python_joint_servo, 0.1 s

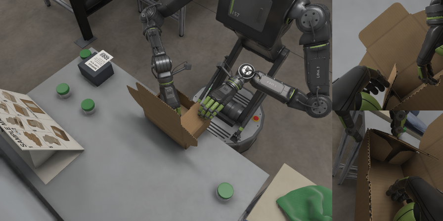R joints 50 32 -64 95 60 -57 -3, 485 -46 796, 0 1 -100, 54 84 0, 70, tips 16 4 124, 20 91 125, 4 88 124, -13 91 122, -27 93 108. L joints 28 38 -72 129 -34 -76 77, 440 85 868, 63 -6 -78, -77 7 -63, 61, tips 15 -9 124, 20 -85 125, 4 -85 125, -12 -85 122, -27 -87 110. Torso joints 393. Base. Camera 959 356 1801, -38 -36 -85, -66 75 -2
right.servo_j([0.872, 0.559, -1.122, 1.666, 1.041, -0.999, -0.059])
right.gripper.move(0.070)
right.move_thumb(0.016, 0.004, 0.124)
right.move_index(0.020, 0.091, 0.125)
right.move_middle(0.004, 0.088, 0.124)
right.move_ring(-0.013, 0.091, 0.122)
right.move_little(-0.027, 0.093, 0.108)
left.servo_j([0.494, 0.671, -1.249, 2.255, -0.594, -1.325, 1.348])
left.gripper.move(0.061)
left.move_thumb(0.015, -0.009, 0.124)
left.move_index(0.020, -0.085, 0.125)
left.move_middle(0.004, -0.085, 0.125)
left.move_ring(-0.012, -0.085, 0.122)
left.move_little(-0.027, -0.087, 0.110)
torso.move(0.393)
base.move(0.000, 0.000, 0.000)

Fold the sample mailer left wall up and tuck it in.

right.servo_j([0.850, 0.560, -1.134, 1.647, 1.043, -0.981, -0.081])
right.gripper.move(0.072)
right.move_thumb(0.015, 0.004, 0.125)
right.move_index(0.021, 0.090, 0.125)
right.move_middle(0.004, 0.090, 0.125)
right.move_ring(-0.013, 0.092, 0.122)
left.servo_j([0.574, 0.673, -1.246, 2.252, -0.382, -1.304, 1.215])
left.gripper.move(0.060)
left.move_index(0.022, -0.085, 0.125)
left.move_middle(0.004, -0.085, 0.126)
left.move_little(-0.027, -0.086, 0.110)
